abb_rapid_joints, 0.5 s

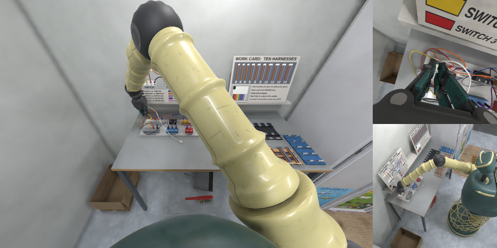R joints 129 -16 11 75 -17 -38 50, 931 28 123, 30 -10 -95, -32 -95 0, 8. Torso joints 580. Base. Head -18 40. Camera 131 -27 639, 73 -24 -64, -31 -95 0
MoveAbsJ [128.6,-15.7,11.0,75.3,-17.1,-37.9,49.9], vmax, fine, tool0;
g_MoveTo 8.0;
Set_torso [580.5];
Set_base [0.0,0.0,0.0];
Set_head [-18.1,40.0];

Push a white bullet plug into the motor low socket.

g_MoveTo 0.0;
Set_base [0.0,0.1,0.0];
